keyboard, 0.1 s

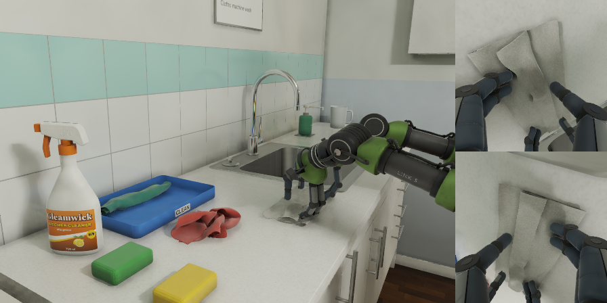R 252 351 992, -33 94 6, 93 34 -17, 56, tips 0 -37 146, 12 36 147, -12 36 147. L 183 351 878, -19 94 29, -53 -34 78, 55, tips 0 37 146, 12 -35 147, -12 -35 146. Base. Camera 381, 0 24 97, 100 -1 0

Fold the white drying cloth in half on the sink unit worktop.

R> d1 s1 L> d2 s2
